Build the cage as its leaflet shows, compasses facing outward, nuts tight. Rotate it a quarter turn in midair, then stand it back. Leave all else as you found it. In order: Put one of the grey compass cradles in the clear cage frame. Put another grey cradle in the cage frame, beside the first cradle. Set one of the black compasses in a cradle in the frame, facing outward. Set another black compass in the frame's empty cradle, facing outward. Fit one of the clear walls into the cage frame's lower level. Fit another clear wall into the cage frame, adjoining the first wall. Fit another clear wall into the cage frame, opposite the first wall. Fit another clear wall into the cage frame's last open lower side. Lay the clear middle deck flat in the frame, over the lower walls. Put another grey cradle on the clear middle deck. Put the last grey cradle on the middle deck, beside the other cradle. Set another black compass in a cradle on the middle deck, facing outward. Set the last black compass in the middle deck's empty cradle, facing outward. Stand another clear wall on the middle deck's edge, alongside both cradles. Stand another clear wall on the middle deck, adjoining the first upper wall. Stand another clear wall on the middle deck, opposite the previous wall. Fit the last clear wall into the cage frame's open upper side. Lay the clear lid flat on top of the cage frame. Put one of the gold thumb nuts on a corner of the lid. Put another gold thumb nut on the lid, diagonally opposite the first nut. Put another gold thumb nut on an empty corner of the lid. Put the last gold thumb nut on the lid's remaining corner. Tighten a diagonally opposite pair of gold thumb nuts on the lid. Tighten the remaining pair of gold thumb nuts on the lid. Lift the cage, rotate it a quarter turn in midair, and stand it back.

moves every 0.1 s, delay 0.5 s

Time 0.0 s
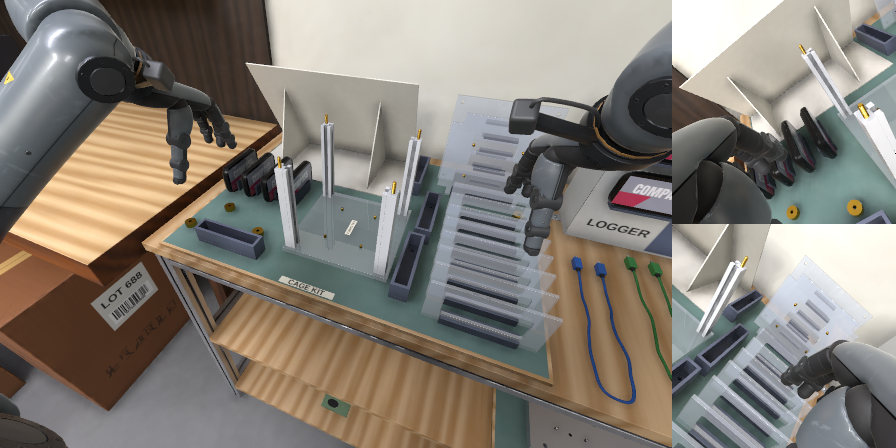C541 R560559325500600499532501595096t517487622i529606624m506607625r482607621e619540251 L447557361500600501468501405096t517513622i529394623m506393625r482393621e387567290 E518541

hold
R500499500 L500499500
R500496500e500496500 L500496500e500496500
R500492500e500492500 L500492500e500492500
R500488500e500488500 L500488499e500488500
R500484499e500484500 L500484499e500485500
R500480499e500481500 L500480500e500481500
R500478500e500479500 L500477500e500478501
R500477500e499479501 L500476500e500478502
R500480500e500481500 L500480500e500481501
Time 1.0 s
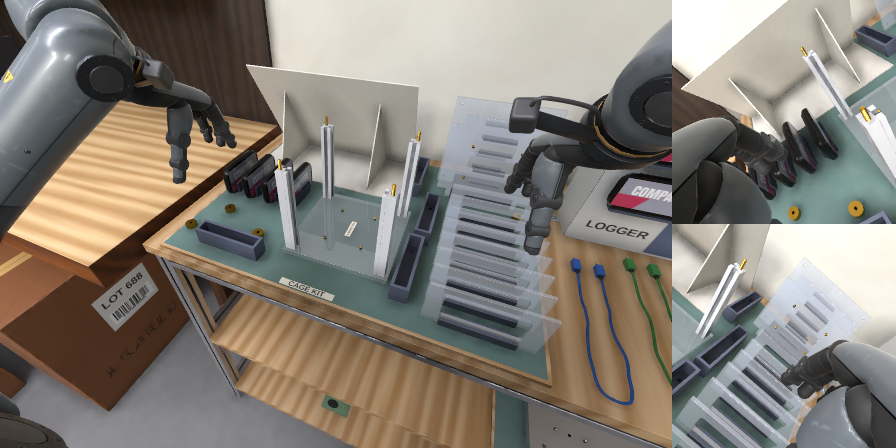C541 R560559325500600499532501595096t517487622i529606624m506607625r482607621e619540251 L447557361500600501468501405096t517513622i529394623m506393625r482393621e387567290 E518541

R500482500e500483500 L500483500e500483500
R500483500e500483500 L500483500e500483499
R500480500e500481500 L500480500e500480500
R500481499e500481500 L500481500e500481500
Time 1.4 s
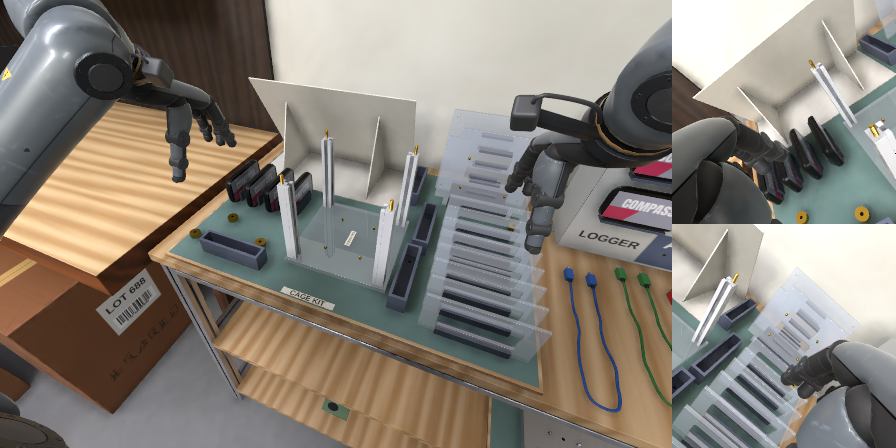C541 R560558325500600499532501595096t517487622i529606624m506607625r482607621e619539251 L447556361500600501468501405096t517513622i529394623m506393625r482393621e387566291 E518541

R500480499e500481500 L500481500e500481500
R500481500e500481500 L500481499e500481500
R500481500e500481500 L500481500e500481500
R500481500e500481500 L500481500e500481500
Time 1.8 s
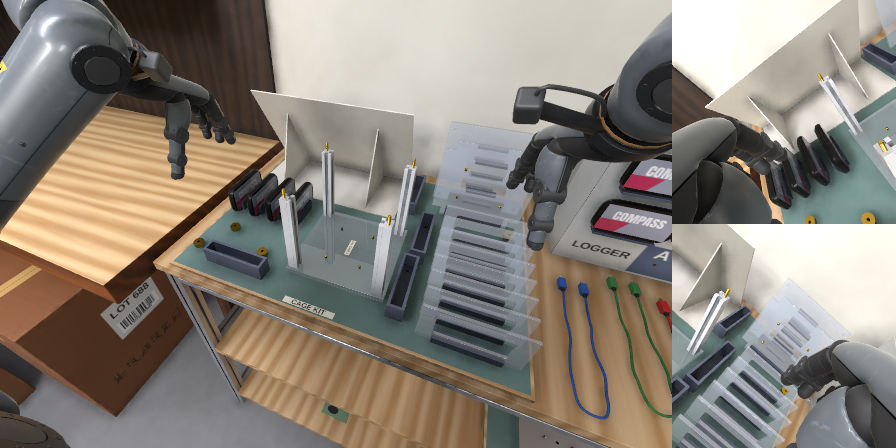C541 R560558325500600499532501595096t517487622i529606624m506607625r482607621e619539251 L447555361500600501468501405096t517513622i529394623m506393625r482393621e388566291 E518541

R500481500e500481500 L500481500e500481500
R500482500e500481500 L500481499e500482500
R500481500e500481500 L500481500e500481500
R500482500e500482500 L500483500e500482499
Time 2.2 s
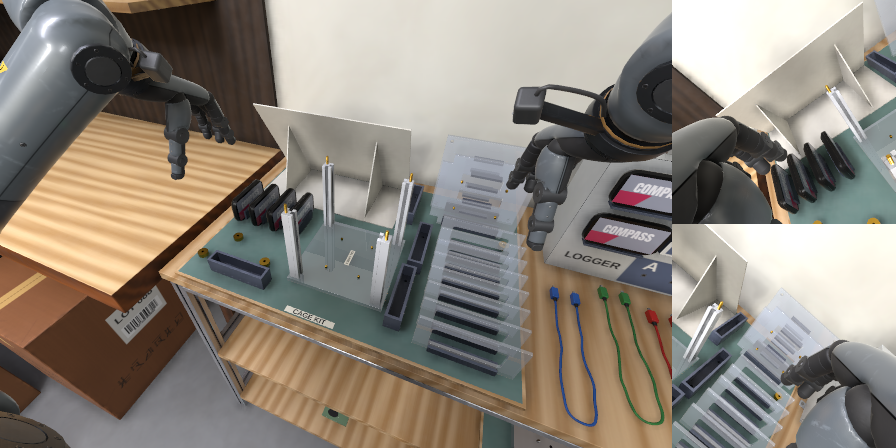C541 R560557325500600499532501595096t517487622i529606624m506607625r482607621e619539251 L447555361500600501468501405096t517513622i529394623m506393625r482393621e387565291 E518541

R500481500e500481500 L500481500e500481500
R500480500e500480500 L500480500e500480500
R500480499e500480500 L500480500e500480500
R500479499e500480500 L500479499e500479500
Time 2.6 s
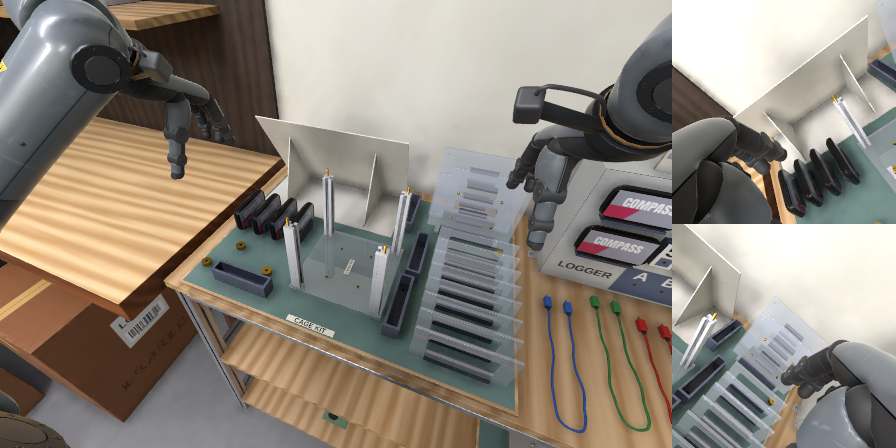C541 R560557325500600499532501595096t517487622i529606623m506607625r482607621e619539251 L447555361500600501468501405096t517513622i529394623m506393625r482393621e387565291 E518541

R500480500e500480500 L500480499e500480500
R500481500e500481500 L500481500e500481500
R500482500e500482500 L500482500e500482500
R500483500e500482500 L500482500e500483500
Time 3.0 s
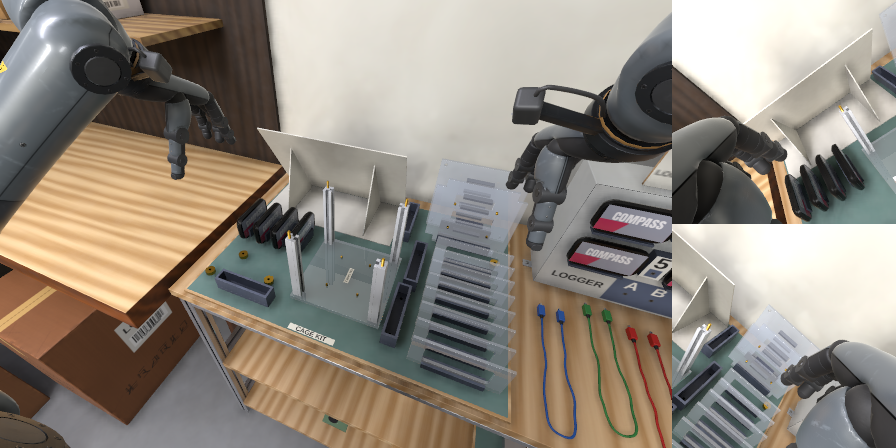C541 R560557325500600499532501595096t517487622i529606623m506607625r482607621e619539251 L447555361500600501468501405096t517513622i529394623m506393625r482393621e387566291 E518541

R500481500e500481500 L500481500e500482500
R500482500e500481500 L500482500e500482500
R500482500e500482500 L500482500e500482500
R500482499e500482500 L500482500e500482500
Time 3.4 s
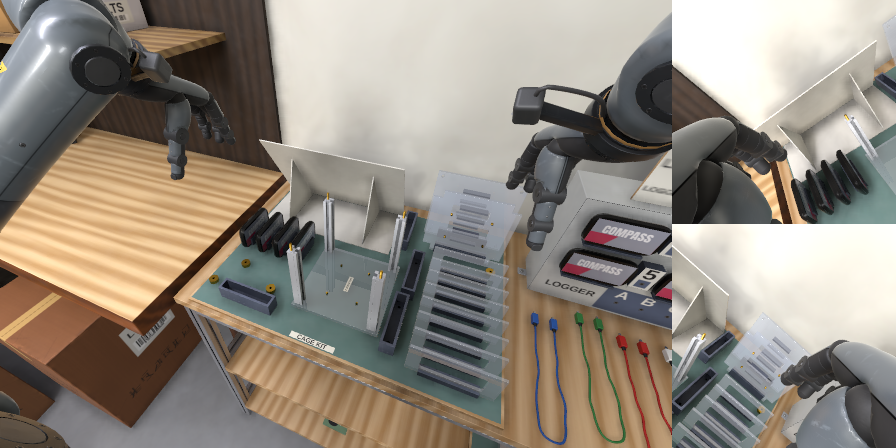C541 R560557325500600499532501595096t517487622i529606623m506607625r482607621e619539251 L447555361500600501468501405096t517513622i529394623m506393625r482393621e387565291 E518541

R500481500e500481500 L500481500e500481500
R500481500e500481500 L500481500e500481500
R500481500e500482500 L500482499e500482500
R500483499e500483500 L500483499e500483499
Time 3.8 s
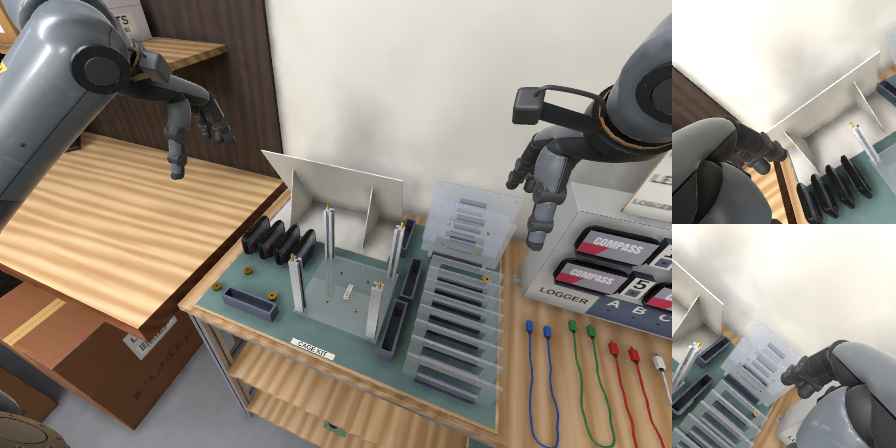C541 R560558325500600499532501595096t517487622i529606624m506607625r482607621e619539251 L447555361500600501468501405096t517513622i529394623m506393625r482393621e387566291 E518541

R500483500e501482499 L500483500e500482499
R500483500e501481499 L500483500e500482499
R500486500e501483499 L500486500e500484498
R500490500e501488499 L500490500e500489499
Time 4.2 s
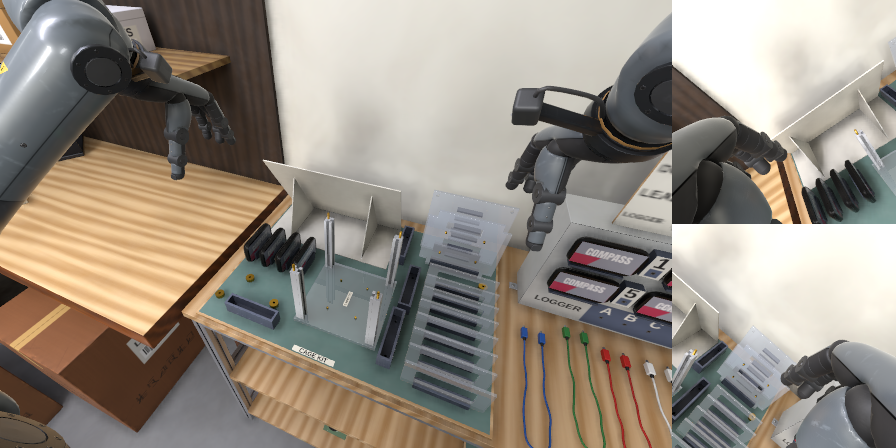C541 R560558325500600499532501595096t517487622i529606623m506607625r482607621e619539251 L447555361500600501468501405096t517513622i529394623m506393625r482393621e387566291 E518541

R500494500 L500494500e500494500
hold
hold
hold
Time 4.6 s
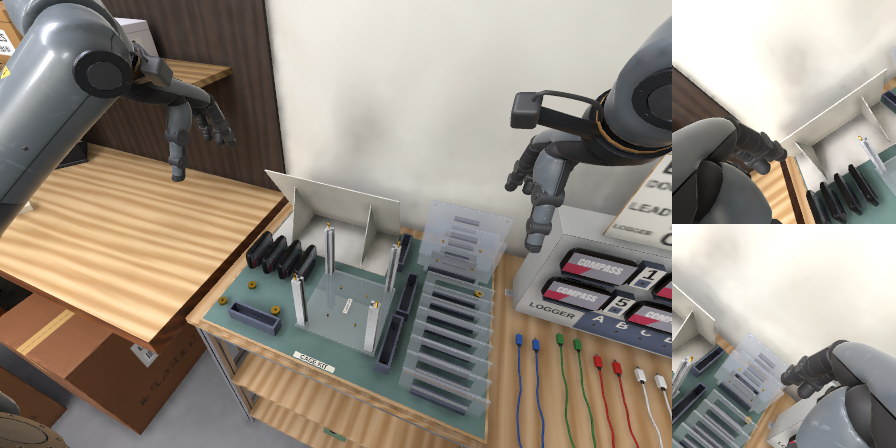C541 R560558325500600499532501595096t517487622i529606624m506607625r482607621e619539251 L447556361500600501468501405096t517513622i529394623m506393625r482393621e387566291 E518541

hold
hold
B500500503
B500500509
